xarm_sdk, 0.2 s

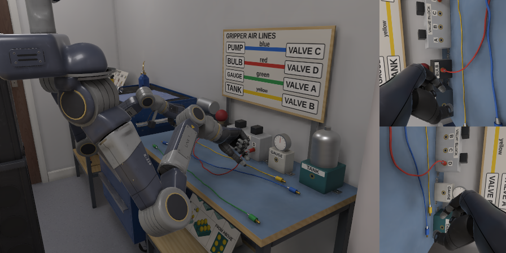R 541 -214 102, 42 -57 -71, 82 58 1, 14, tips 15 26 124, 15 68 125, 6 43 74, -10 40 66, -22 39 60. L 553 233 102, 43 56 -71, -80 60 -1, 15, tips 15 -26 124, 15 -68 125, 6 -43 74, -10 -40 66, -22 -39 60. Base. Camera -54 -874 495, 49 82 -30, 86 -52 -2
right.set_servo_cartesian([541.3, -213.7, 102.1, 179.1, 45.1, 124.6])
right.set_gripper_position(128)
right.move_thumb(15.0, 26.1, 124.2)
right.move_index(14.8, 68.1, 125.3)
right.move_middle(6.5, 43.0, 73.7)
right.move_ring(-10.1, 40.2, 65.9)
right.move_little(-21.6, 39.0, 59.7)
left.set_servo_cartesian([553.2, 233.5, 101.7, -179.1, 44.7, -126.1])
left.set_gripper_position(133)
left.move_thumb(15.2, -25.7, 124.3)
left.move_index(14.9, -68.2, 125.3)
left.move_middle(6.2, -43.2, 74.0)
left.move_ring(-9.9, -40.0, 65.8)
left.move_little(-21.6, -38.7, 60.0)
base.move(0.0, 0.0, 0.0)

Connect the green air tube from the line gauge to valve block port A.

right.set_servo_cartesian([520.5, -245.7, 97.5, 179.7, 44.8, 115.5])
right.set_gripper_position(131)
right.move_thumb(14.9, 26.2, 124.2)
right.move_index(14.6, 67.6, 125.2)
right.move_middle(6.4, 43.1, 74.0)
right.move_ring(-10.2, 40.2, 65.5)
right.move_little(-21.6, 39.5, 59.3)
left.set_servo_cartesian([529.5, 239.5, 97.2, -180.1, 44.9, -117.8])
left.set_gripper_position(132)
left.move_thumb(15.0, -25.6, 124.3)
left.move_index(14.8, -67.5, 125.0)
left.move_middle(6.1, -43.5, 74.2)
left.move_ring(-9.9, -39.9, 65.7)
left.move_little(-21.4, -38.6, 60.0)
base.move(0.1, 0.0, 0.0)
